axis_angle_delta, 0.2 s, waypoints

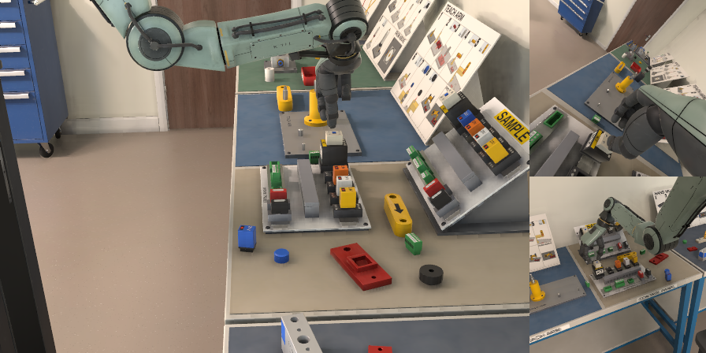R 593 230 123, 4 1 -100, -13 99 0, 26, tips 20 34 148, 30 80 150, 8 80 149, -13 48 79. Base. Camera 604 -1085 595, -11 90 -42, 99 11 -3

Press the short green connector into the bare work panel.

position: -2.2 3.3 -1.4; rotation: 0.10 -0.90 0.42 5.6; gripper: 2.3; thumb: 0.0 0.4 -0.1; index: 0.0 -0.2 0.0; middle: 0.0 -0.3 0.0; ring: 0.0 0.1 -0.1
base: 0.0 0.0 0.0
